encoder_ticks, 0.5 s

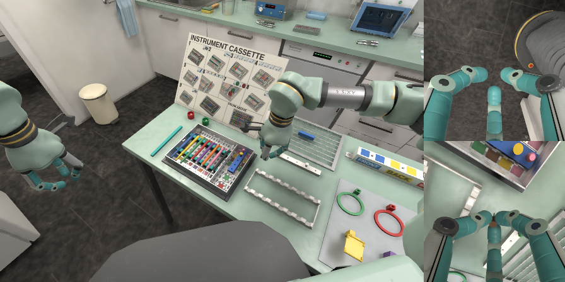R joints 85 54 -94 115 -128 101 -104, 440 -268 66, 0 0 -100, 70 -72 0, 6, tips 0 -12 146, 8 5 147, -10 6 147. L joints 101 60 -99 120 -119 105 -66, 419 290 144, 0 0 -100, -4 -100 0, 20, tips 0 18 146, 16 -9 147, -15 -9 147. Torso joints 418. Base. Head -11 49. Camera 103 -15 567, 65 -13 -75, -20 -98 0
3016,2665,978,3358,596,3199,861,6,0,-12,146,8,5,147,-10,6,147,3193,2726,919,3413,698,3244,1300,20,0,18,146,16,-9,147,-15,-9,147,418,0,0,2048,1918,2601

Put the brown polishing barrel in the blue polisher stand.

3009,2545,988,3302,594,3206,915,0,0,-9,145,5,3,145,-6,3,144,3193,2726,919,3414,698,3243,1300,20,0,19,147,15,-9,146,-15,-9,147,418,0,0,2048,1918,2601
